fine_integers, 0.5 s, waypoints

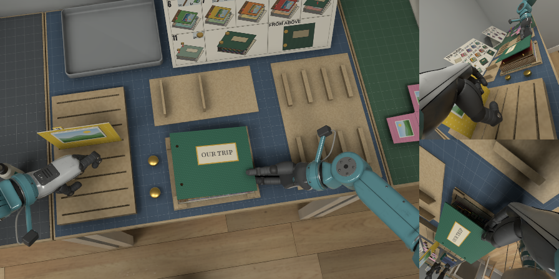R 467 -267 50, 16 99 0, 0 0 -100, 0, tips 15 42 123, 21 53 125, 4 53 125. L 506 93 82, 12 -32 -94, -57 75 -33, 27, tips 16 -18 107, 16 -77 107, 6 -43 74. Base. Camera 275 -143 979, 29 -4 -95, -14 -99 0
46729,-26747,4986,-15708,1231,-1298,0,1531,4166,12327,2131,5268,12485,447,5273,12499,50599,9264,8154,-9504,29277,-5450,2749,1602,-1750,10679,1625,-7666,10749,626,-4332,7410,0,0,0

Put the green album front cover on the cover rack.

46787,-27386,4907,-15710,1222,-1302,0,2220,8406,9397,1844,2474,10791,516,3616,11463,50605,9264,8185,-9504,29276,-5451,2724,1564,-1686,10673,1626,-7661,10755,627,-4334,7422,-2,-1,-1
